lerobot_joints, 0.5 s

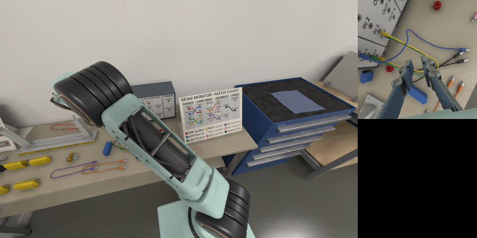R joints -48 46 -7 74 -20 64 105, 531 330 169, 25 -31 -92, -79 -61 -1, 22. Torso joints 419. Base. Head -14 46. Camera -2 115 706, 68 -17 -72, -25 -97 0
{"j1.pos": -48.4, "j2.pos": 45.8, "j3.pos": -7.3, "j4.pos": 74.5, "j5.pos": -20.3, "j6.pos": 63.6, "j7.pos": 105.5, "grip.pos": 16, "t1.pos": 418.8, "forward.pos": 0.0, "left.pos": 0.0, "turn_left.pos": 0.0, "pan.pos": -14.2, "tilt.pos": 45.9}

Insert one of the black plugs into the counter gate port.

{"j1.pos": -50.3, "j2.pos": 50.8, "j3.pos": -12.6, "j4.pos": 69.6, "j5.pos": -10.1, "j6.pos": 76.3, "j7.pos": 131.7, "grip.pos": 16, "t1.pos": 418.8, "forward.pos": -0.1, "left.pos": -0.1, "turn_left.pos": 0.0, "pan.pos": -14.2, "tilt.pos": 45.8}
